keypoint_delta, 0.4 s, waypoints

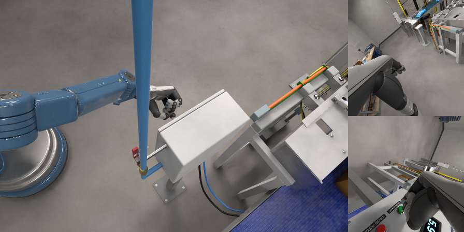R 108 980 442, 63 48 -61, 52 33 79, 0, tips 30 62 114, 24 68 177, 9 62 106, -14 57 94, -31 55 85. L -346 657 858, 0 100 0, -81 0 -58, 136, tips 21 15 175, 30 -149 177, 6 -149 178, -18 -150 173, -40 -147 146. Camera 2070, 10 90 42, 99 -11 0

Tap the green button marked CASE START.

R505501495503502503503501504t500500500i500500501m500500500r500500500l500500500 L499500500500499499500499499
